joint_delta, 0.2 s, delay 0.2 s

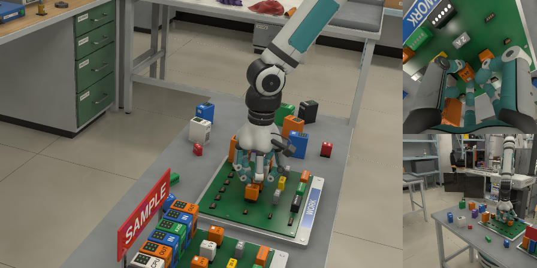R joints -33 39 108 4 33 30, 473 284 41, -3 2 -100, 100 0 -4, 23, tips 0 -28 147, 26 -9 109, 9 12 147, -8 12 147, -25 -8 108. Torso joints 712. Base. Camera 300 1332 685, 25 -85 -46, -94 -32 8

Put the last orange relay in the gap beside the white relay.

R500501501500499500508t500495499i500500500m503502500r497502500l500500501
